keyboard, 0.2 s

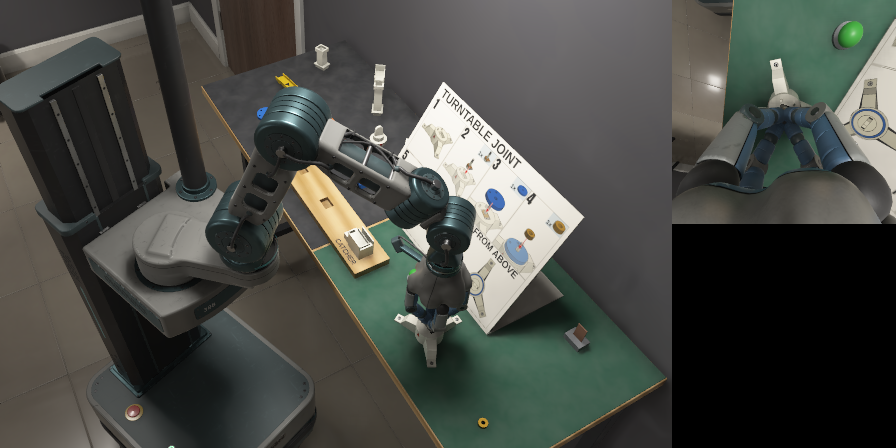R 182 1074 695, 0 100 0, 100 0 5, 1, tips 0 -9 158, 10 0 158, 0 11 158, -10 0 158. Base. Camera 1959, 0 76 65, 100 0 0

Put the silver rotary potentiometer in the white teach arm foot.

> f5 w1 x1
